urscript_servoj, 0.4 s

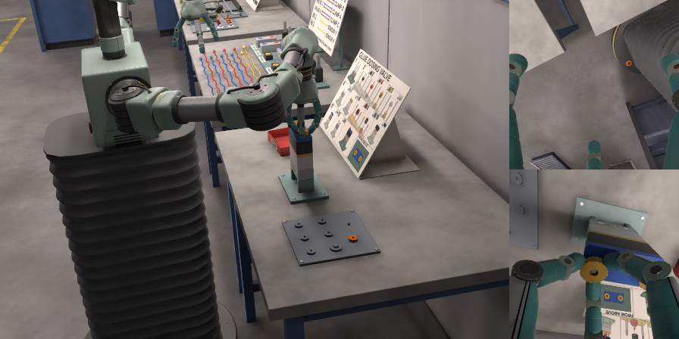R joints 99 44 -83 103 -126 127 127, 482 -231 197, -1 0 -100, 38 93 0, 24, tips 0 -20 146, 17 10 145, -18 9 145. L joints -3 125 28 123 -82 107 -82, 305 336 323, 0 0 -100, 0 -100 0, 142, tips 0 82 147, 71 -41 147, -71 -41 147. Torso joints 355. Base. Camera 21 -1684 864, 19 87 -45, 97 -25 -7
servoj([1.7248, 0.7755, -1.4488, 1.8004, -2.1926, 2.2138, 2.2206]) # right
rq_move(212) # right
set_thumb([0.000, -0.020, 0.146]) # right
set_index([0.017, 0.010, 0.145]) # right
set_middle([-0.018, 0.009, 0.145]) # right
servoj([-0.0527, 2.1888, 0.4871, 2.1446, -1.4302, 1.8594, -1.4234]) # left
rq_move(0) # left
set_thumb([0.000, 0.082, 0.147]) # left
set_index([0.071, -0.041, 0.147]) # left
set_middle([-0.071, -0.041, 0.147]) # left
set_torso([0.355])
set_base([0.000, 0.000, 0.0000])

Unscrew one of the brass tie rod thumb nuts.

servoj([1.8168, 0.7793, -1.5812, 1.8020, -2.0701, 2.0823, 1.3031]) # right
rq_move(239) # right
set_thumb([0.000, -0.003, 0.138]) # right
set_index([-0.003, -0.002, 0.134]) # right
set_middle([0.003, 0.000, 0.134]) # right
set_base([0.000, 0.000, 0.0001])
